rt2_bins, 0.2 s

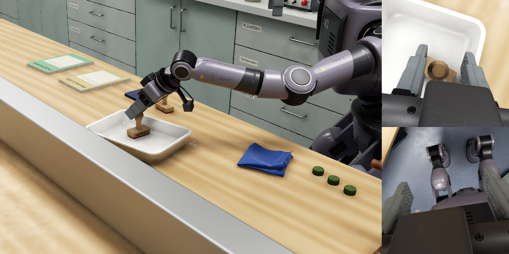R 335 66 322, 0 0 -100, 0 -100 0, 94. L 724 314 76, 62 -27 -74, -41 -91 -1, 46. Camera 561 1562 610, 1 -91 -42, -100 -3 4

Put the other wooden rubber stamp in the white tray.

0 128 128 128 128 128 128 0 116 110 149 134 140 125 131
